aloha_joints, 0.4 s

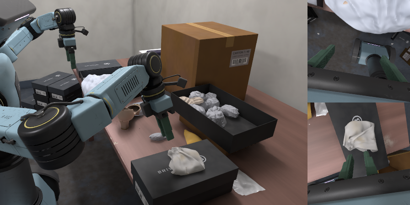R joints 115 61 -100 97 -97 97 36, 489 -411 854, 23 -25 -94, -7 -97 24, 25. L joints 116 60 -87 121 -65 105 -115, 330 259 883, 0 0 -100, 0 -100 0, 110. Torso joints 20. Camera 186 -937 1268, 39 80 -46, 90 -43 2
[2.031, 1.054, -1.512, 2.120, -1.126, 1.833, -2.010, 1.00, 2.007, 1.064, -1.752, 1.692, -1.690, 1.695, 0.620, 0.23, 0.020]

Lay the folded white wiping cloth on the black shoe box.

[2.031, 1.054, -1.512, 2.121, -1.125, 1.833, -2.009, 1.00, 1.932, 0.898, -1.825, 1.592, -1.783, 1.744, 0.664, 0.22, 0.020]
